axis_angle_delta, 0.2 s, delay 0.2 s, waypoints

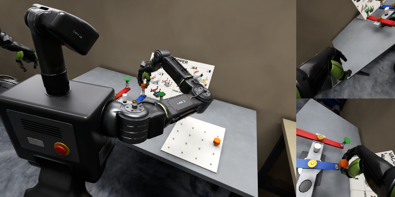R 545 -116 167, 0 0 -100, 56 83 0, 25, tips 15 26 124, 24 66 126, 6 66 126, -10 43 56, -22 42 50. L 333 422 265, 0 0 -100, -94 34 0, 20, tips 15 -22 124, 15 -71 125, 7 -44 74, -10 -40 66, -21 -39 60. Base. Camera -359 -344 660, 83 18 -53, 25 -97 6

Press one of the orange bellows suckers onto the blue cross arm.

right position: -0.2 -0.1 0.2; rotation: 0.44 -0.90 0.06 0.2; gripper: 4.8; thumb: 0.0 -1.1 0.0; index: 0.0 1.3 -0.1; middle: 0.0 1.3 0.0; ring: 0.0 -0.2 0.3; little: 0.1 -0.2 0.3
left position: -0.1 0.0 0.0; rotation: 0.65 -0.76 -0.01 0.1; gripper: 2.0; thumb: -0.1 0.1 0.0; index: 0.0 0.0 0.0; middle: 0.0 0.0 0.0; ring: 0.0 0.0 0.0; little: 0.0 0.0 0.0
base: 0.0 0.0 0.0
